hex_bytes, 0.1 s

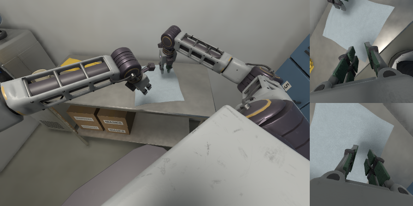R 62 488 676, -6 96 29, 96 -2 26, 30. L -53 429 449, 14 86 48, 77 21 -61, 30. Camera 1369, 0 77 63, 100 0 0

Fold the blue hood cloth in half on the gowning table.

8F07AE8517DE84083FBBC84D86889988882569CBC4
